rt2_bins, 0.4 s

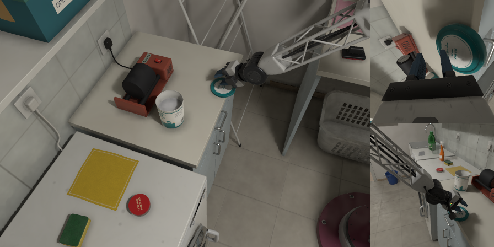R 954 -112 57, 78 -9 -62, -62 8 -78, 34. Camera 717 709 957, 27 -50 -82, -92 -38 -6

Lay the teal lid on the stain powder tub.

0 86 134 131 121 72 129 164
